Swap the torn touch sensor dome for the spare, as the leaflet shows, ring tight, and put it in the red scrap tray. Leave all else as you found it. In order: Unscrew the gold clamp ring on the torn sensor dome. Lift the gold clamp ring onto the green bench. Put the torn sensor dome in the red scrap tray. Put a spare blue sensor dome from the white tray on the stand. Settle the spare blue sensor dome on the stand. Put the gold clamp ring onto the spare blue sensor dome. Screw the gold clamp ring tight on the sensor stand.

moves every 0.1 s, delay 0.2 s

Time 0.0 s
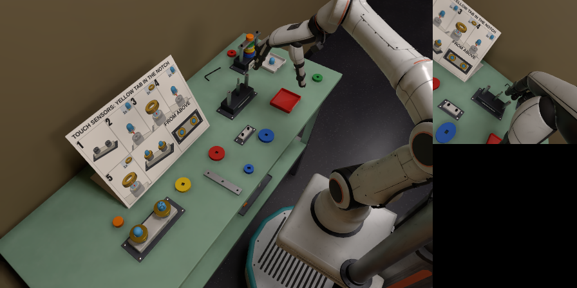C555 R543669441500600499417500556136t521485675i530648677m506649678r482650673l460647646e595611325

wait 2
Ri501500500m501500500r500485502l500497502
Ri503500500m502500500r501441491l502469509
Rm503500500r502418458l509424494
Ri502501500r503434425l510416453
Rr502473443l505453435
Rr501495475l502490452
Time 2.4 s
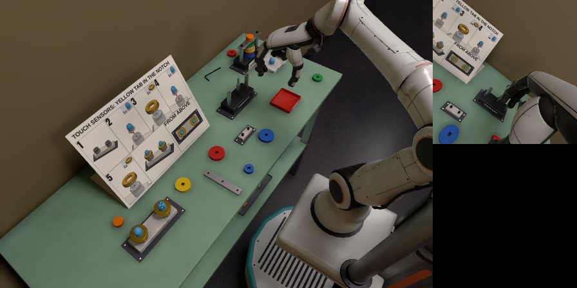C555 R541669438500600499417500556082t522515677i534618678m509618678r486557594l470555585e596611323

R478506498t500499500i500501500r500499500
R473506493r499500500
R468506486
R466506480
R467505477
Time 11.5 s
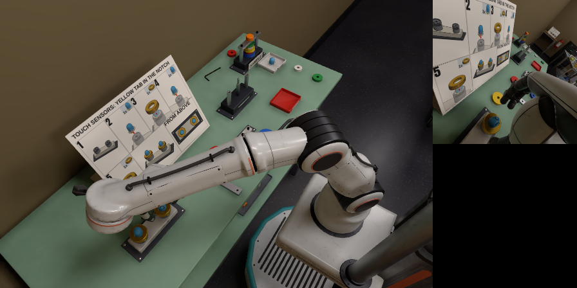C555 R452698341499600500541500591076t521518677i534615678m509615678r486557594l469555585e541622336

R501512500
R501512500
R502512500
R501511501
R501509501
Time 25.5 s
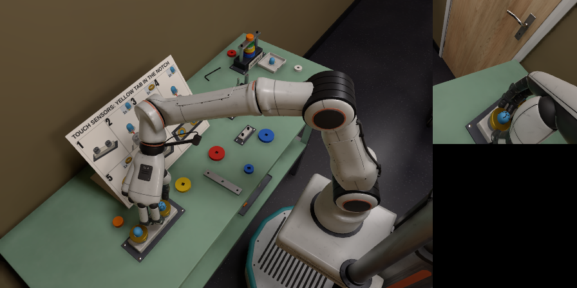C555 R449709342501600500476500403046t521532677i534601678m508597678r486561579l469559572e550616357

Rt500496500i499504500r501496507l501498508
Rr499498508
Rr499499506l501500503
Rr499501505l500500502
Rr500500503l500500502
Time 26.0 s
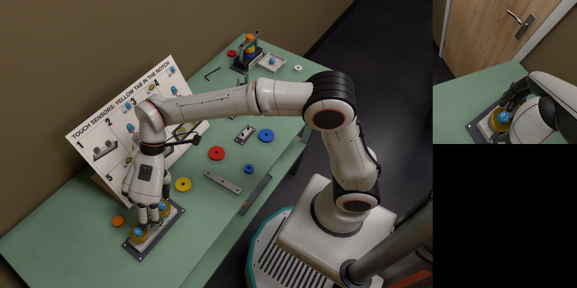C555 R449709342501600500476500403060t521526677i534607678m508607678r486557590l469557580e550616357

Rr500500503l500500502
Rl501500502
hold
R502498501500502500500l501499501
R502497501500507500500l500499501
R502496500500513500500
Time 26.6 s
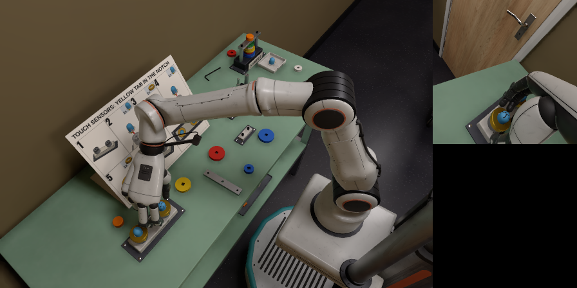C555 R449709342501600500475500403060t521526677i534607678m508607678r486557594l470556584e551616357

R502497500500519501500
R502498500500525501500
R502499500500532501500
R502499500501535501500
R502499500501533501500
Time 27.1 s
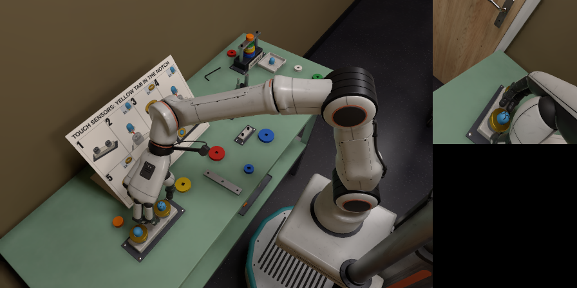C555 R449708342502600499444500417060t521526677i533607678m508607678r486557594l469555584e559613356

R502498500501531502500
R502499500501527502500
R502498499501523501500
R501499499501521501500
R501499500501520501500
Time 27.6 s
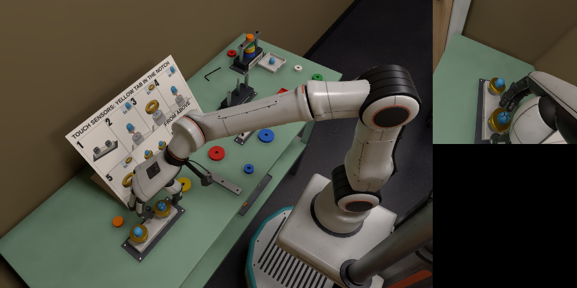C555 R450708343501600499406501465060t521526677i533607678m508607678r486557594l469555584e576608351

R502499500501519501500
R501498499501519500500
R501499499501519500500
R501499500501519500500
R501499500501520500500
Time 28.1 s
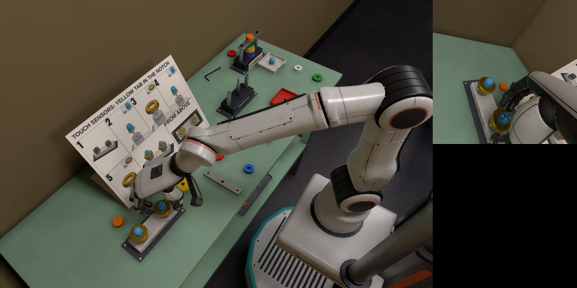C555 R450708342501600499400501498060t521526677i533607678m508607678r486557594l469555584e580607350

R501499500501521500500
R501499500501522500500
R501499501501526500500
R500500501501532500500
R500500500502535500500
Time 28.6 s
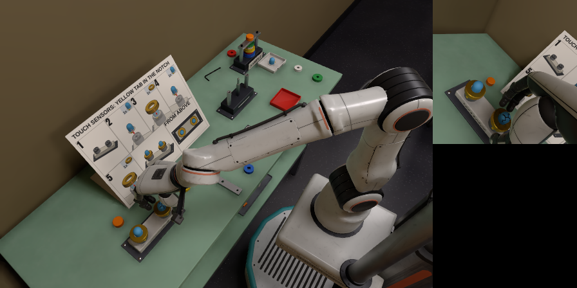C555 R451708342500600498410501543060t521526677i533607678m508607678r486557594l469555584e578608348

R500499500502537500500
R501500500501537499500
R501500500501538499500
R501500500501538499500
R501501500501537498500
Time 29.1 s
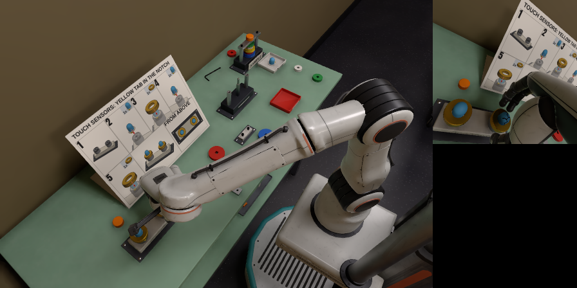C555 R451708342498600499451501587060t521526677i533607678m508607678r486557594l469555584e568610344

R501501500500537498500
R501501499500537499500
R501501500500534499500
R501501500500529498500
R501500500500522498500
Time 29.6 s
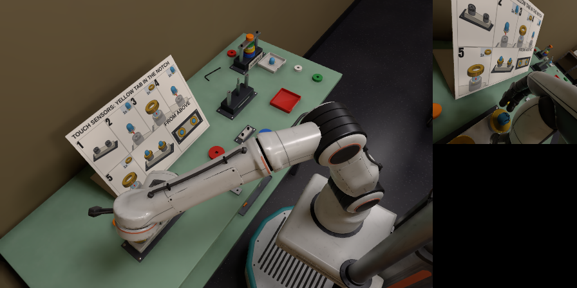C555 R451708342498600500519500598060t521526677i533607678m508607678r486557594l469555584e548618337

R502500500500516499500
R502500500500509500500
R501500500
hold
hold
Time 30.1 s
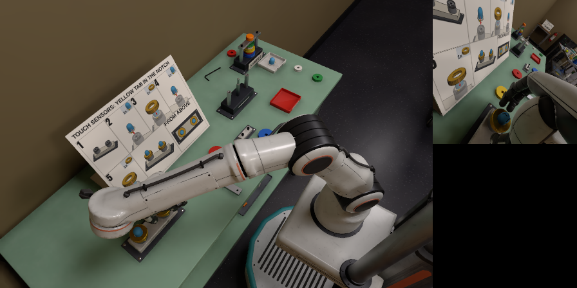C555 R451709341499600501549500587060t521526677i533607678m508607678r486557594l469555584e537625336

Rt500502500i500498500m501498500
Rt500506500i500494500m501494500
hold
Rt500505500i500494500m500494500
Rt500505500i500494500m500494500
Rt500500499i500494500m500494500
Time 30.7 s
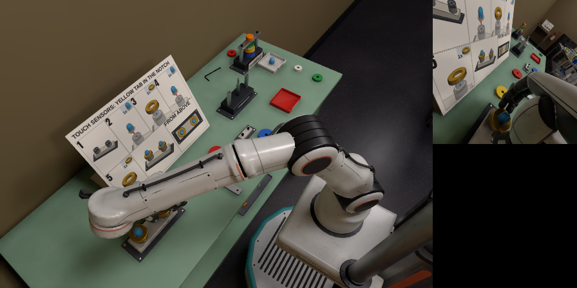C555 R451709341499600501548500588049t521531677i533601678m509601678r486557594l469555584e537625336

Ri500499500m500498500
Rt500508499i500497499m499497499r500500499
Rt501516497i499494498m499494497r500500496l501501497
Rt502522496i499491498m500491497l501501496
Rt502520496i499491498m500491497r500500496
R502499501500501500500i499490498r500500496l501501497
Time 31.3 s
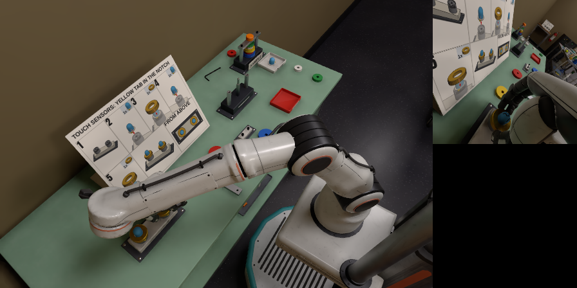C555 R451709341499600501548500588043t521533676i534597678m509597678r486557593l470556583e537625336

Rr500500496l501501497
Rr500501496l501501497
Rr500501496l500501497
hold
R501499500500495500500r499501496l500501497
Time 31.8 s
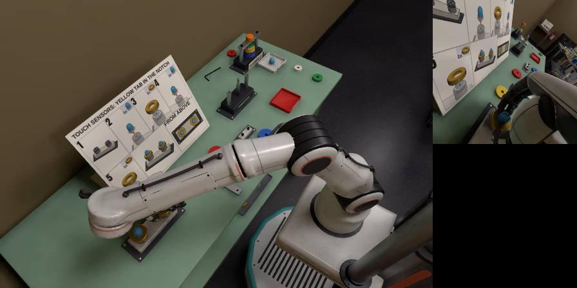C555 R451709341499600500549500587042t521533677i534596678m509596678r486557586l470557577e537625336

R501499500500488500500
R502499501500480500500r500501497l500501497
R501499501500473500500
R501499500500469500500r500502499
R502498500500468501500
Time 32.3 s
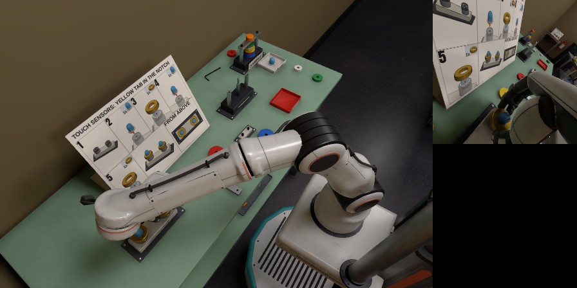C555 R451709342500600500533500594041t522533677i534597678m509596678r486559581l469559573e541622336

R502498500500468501500
R502498500500468501500
R502498500500467501500
R502498500500468501500
R502498500500468501500
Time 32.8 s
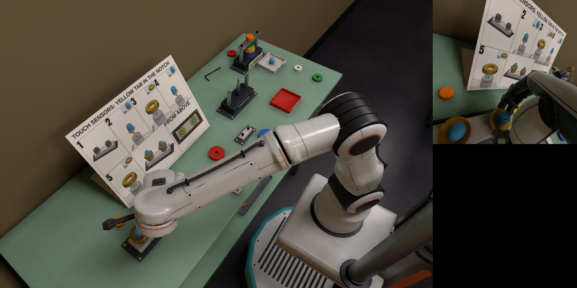C555 R451709342500600500474500597041t522534677i534597678m509596678r486560580l469559572e558613340

R502498500500468501500
R502498500499468501500
R502498500499468501500t499518496r499501499
R502498500499469501500
R502498500499471500500
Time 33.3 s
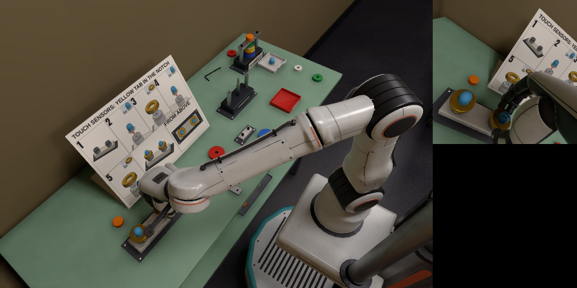C555 R451708342500600500424500565041t523535677i534598678m509597678r486560580l469559572e573608346

R502498501499473500500
R503498501499477501500t501517496i498488497m500489496
R503498501499480501500
R502498501499480500500
R502498500499480500500
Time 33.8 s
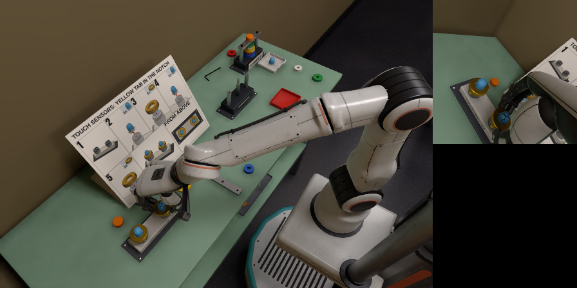C555 R451708342501600500402500517041t521535676i534598678m509598679r485561579l469560572e580607349

R503498500499482500500
R503497501499482500500
R502497501498480499500
R502497500498478499500
R502497500499477500500
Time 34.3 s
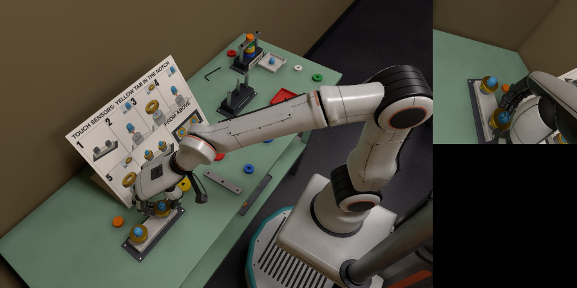C555 R450708343500600501402500481041t521535676i533598678m509598678r485561579l469560572e579607350

R502497500499476500500
R502497500499473499500
R502497500499470499500
R503497501498468499500
R503497501498467499500
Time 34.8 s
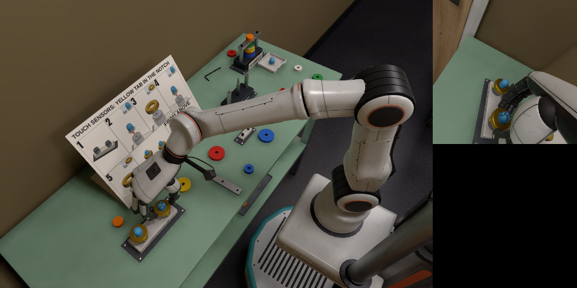C555 R450708343500600501423501436041t521535676i533598678m509598678r485561579l469560572e568610353

R502496500499468499500
R502496500499473499500
R502497501499480498500
R502496501499488498500t503517496
hold
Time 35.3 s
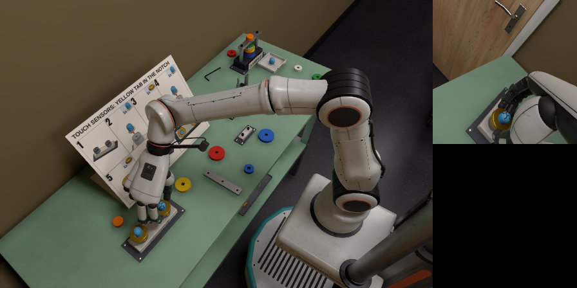C555 R450708342499600500465500406042t520535676i533598678m509598678r485561579l469560572e556614356

R503497501500499499500
hold
hold
R502496501
R502495500
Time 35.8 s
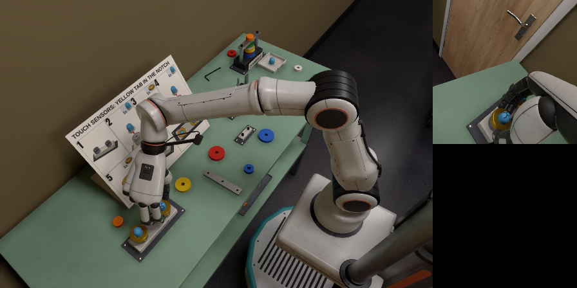C555 R450708342500600500476500403042t520535676i533598678m509598678r485561579l469560572e552616357

R502494500
R501494500
Rt504517497
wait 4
R501499500500500500500
hold
hold
hold
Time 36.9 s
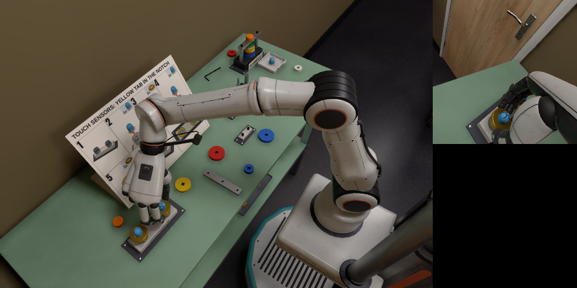C555 R449708342501600501476501403042t521534677i533597678m509597678r485561579l469560572e551616357

R501499500500500500500
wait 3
Rt501513497i499492498m500493497
Rt500504499i500498499m500498499r501500500l499500500
Rt500499500i500501500m500501500
Rt500499500i500501500m500501500
Rt500498500i500502500m500502500
Rt500498500i500502500m500502500
Rt500495500i500506500m500506500r499499502l501500502
Rt500494500i500507500m500508500r499499505l502497506
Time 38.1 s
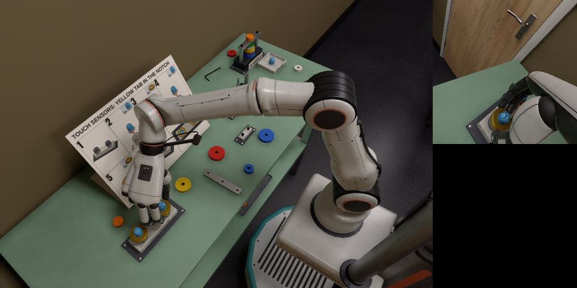C555 R449708342501600501476501403046t522532677i534599678m509599678r486561579l468559572e551616357

Rt500496500i500505500m500506500r500498505l501498504
Rr500498509l501498507
hold
Rr500499507l500500504
Rr500500503l501500502
